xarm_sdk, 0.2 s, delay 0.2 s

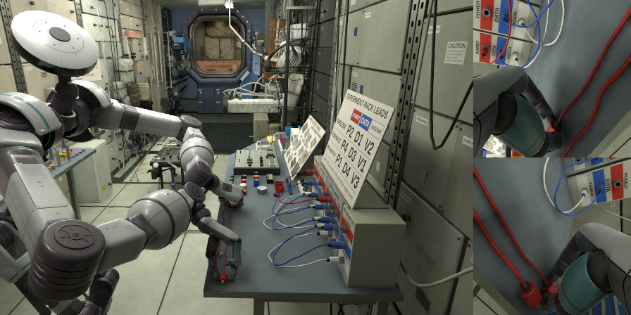R 665 -250 20, 2 -65 -76, 100 2 1, 9, tips 21 38 153, 23 79 157, 9 55 92. L 663 201 20, 1 65 -76, -100 2 0, 2, tips 21 -43 153, 23 -77 155, 9 -54 88. Base. Camera 745 -1047 653, -5 95 -32, 100 5 -1
right.set_servo_cartesian([664.7, -250.4, 20.3, 179.6, 40.2, 90.8])
right.set_gripper_position(63)
right.move_thumb(20.7, 37.7, 153.5)
right.move_index(22.9, 79.2, 157.0)
right.move_middle(8.8, 54.7, 92.4)
left.set_servo_cartesian([663.5, 201.4, 20.0, -179.8, 40.2, -90.9])
left.set_gripper_position(16)
left.move_thumb(21.5, -42.8, 153.0)
left.move_index(23.5, -77.2, 155.4)
left.move_middle(8.8, -53.7, 87.8)
base.move(0.0, 0.0, 0.0)

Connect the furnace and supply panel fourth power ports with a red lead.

right.set_servo_cartesian([662.6, -249.4, 32.1, 180.5, 40.2, 91.3])
right.set_gripper_position(0)
right.move_thumb(22.3, 52.9, 149.6)
right.move_index(26.9, 55.6, 150.6)
right.move_middle(8.8, 54.2, 89.9)
left.set_servo_cartesian([662.1, 202.1, 32.4, -180.5, 40.3, -91.2])
left.set_gripper_position(0)
left.move_thumb(24.5, -66.8, 144.0)
left.move_index(28.2, -50.7, 145.4)
left.move_middle(8.9, -53.6, 81.2)
